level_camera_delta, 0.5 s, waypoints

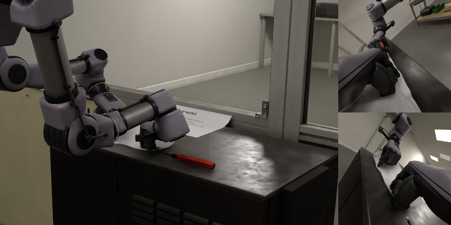R -63 503 1559, -17 85 50, -28 -53 80, 0, tips 21 44 80, 20 48 125, 5 44 75, -11 40 66, -27 38 60. L -167 502 1635, 11 99 -12, -68 16 72, 0, tips 21 -44 80, 20 -47 124, 5 -43 74, -11 -40 66, -27 -38 60. Base. Camera 515, 0 25 97, 100 -1 0

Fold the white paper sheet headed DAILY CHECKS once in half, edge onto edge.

R499501500500500500500t501500501i500499500m500500500r500500500l500500500 L497479502500500500500t501499500i500496501m500500500r500500500l500500500 B500500500
